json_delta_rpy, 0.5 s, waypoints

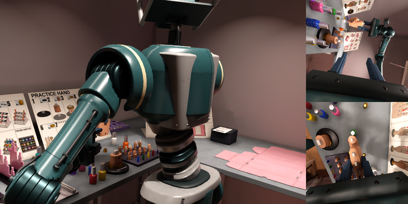R 498 -177 180, 1 0 -100, 100 7 1, 26. L 291 43 183, 38 -93 0, 0 0 100, 56. Base. Camera -479 772 527, 58 -79 -18, -79 -60 7

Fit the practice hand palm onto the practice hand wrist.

{"right": {"position": {"x": -114.3, "y": 49.4, "z": 6.9}, "rotation": {"roll": -0.1, "pitch": 0.1, "yaw": -3.3}, "grip": 0.11}, "left": {"position": {"x": -0.1, "y": 0.1, "z": -0.2}}}
